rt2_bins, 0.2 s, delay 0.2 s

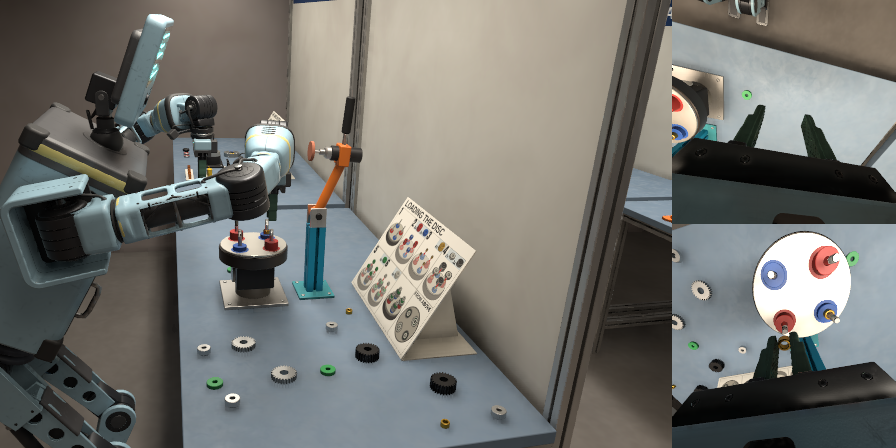R 504 34 246, 0 1 -100, 1 100 1, 17. L 349 357 262, 0 0 -100, 0 100 0, 52. Base. Camera 247 -1392 719, 27 91 -32, 96 -27 6

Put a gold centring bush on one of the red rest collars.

0 127 128 124 128 128 128 254 128 128 128 128 128 128 135 128 128 128
